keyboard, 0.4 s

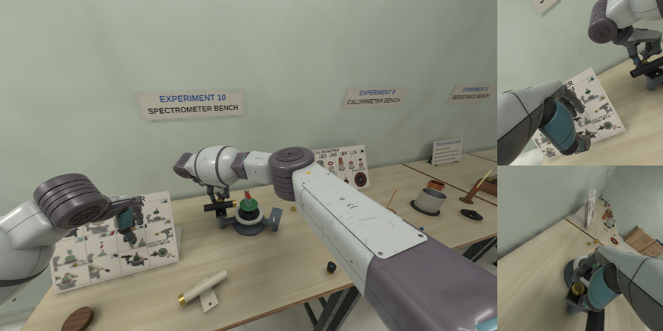R -147 551 644, 0 100 -2, 97 0 25, 7, tips 5 39 153, 40 79 155, 9 54 95. L -370 439 368, 1 100 0, 40 0 -91, 52, tips 21 -22 153, 33 -94 154, 9 -95 154. Base. Head -9 29. Camera 1556, 0 48 88, 100 0 0

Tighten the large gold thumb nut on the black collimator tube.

R> x7 thumb 9 8 0 index -6 -8 -1
